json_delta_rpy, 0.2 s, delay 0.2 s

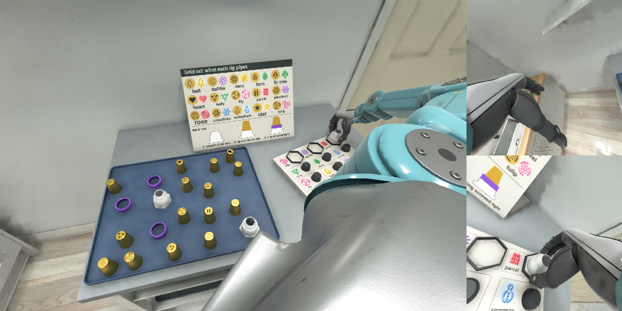R 173 -807 872, 0 0 -100, 71 -70 0, 50, tips 15 14 125, 21 79 126, 3 79 126. L 520 226 1426, 0 0 -100, -100 0 0, 96, tips 15 12 123, 21 -106 124, 4 -106 125. Base. Head -52 46. Camera 104 -63 1405, 43 -55 -72, -79 -62 0

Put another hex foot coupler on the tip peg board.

{"right": {"position": {"x": -0.1, "y": -0.7, "z": 2.5}, "grip": 0.61}}
